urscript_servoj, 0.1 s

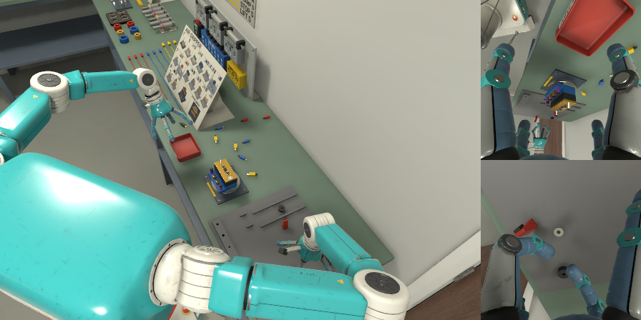R joints 38 90 -71 114 78 -57 46, 319 -466 72, 0 0 -100, 99 -16 0, 23, tips 0 -18 111, 93 0 111, 0 18 111, -90 0 114. L joints 80 37 -87 57 -58 66 61, 566 136 167, -8 -44 -90, 81 49 -32, 126, tips 0 73 123, 73 0 123, 0 -73 123, -73 0 123. Torso joints 580. Base. Camera -145 -409 1057, 59 22 -77, 39 -92 3
servoj([0.6595, 1.5793, -1.2378, 1.9918, 1.3586, -0.9898, 0.8034]) # right
rq_move(208) # right
set_thumb([0.000, -0.018, 0.111]) # right
set_index([0.093, 0.000, 0.111]) # right
set_middle([0.000, 0.018, 0.111]) # right
set_ring([-0.090, 0.000, 0.114]) # right
servoj([1.3997, 0.6446, -1.5120, 1.0022, -1.0042, 1.1442, 1.0573]) # left
rq_move(0) # left
set_thumb([0.000, 0.073, 0.123]) # left
set_index([0.073, 0.000, 0.123]) # left
set_middle([0.000, -0.073, 0.123]) # left
set_ring([-0.073, 0.000, 0.123]) # left
set_torso([0.580])
set_base([0.000, 0.000, 0.0000])

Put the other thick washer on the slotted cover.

servoj([0.6498, 1.5925, -1.2382, 1.9918, 1.3631, -0.9762, 0.8024]) # right
set_index([0.096, 0.000, 0.108]) # right
set_ring([-0.094, 0.000, 0.111]) # right
set_base([0.000, 0.000, 0.0003])
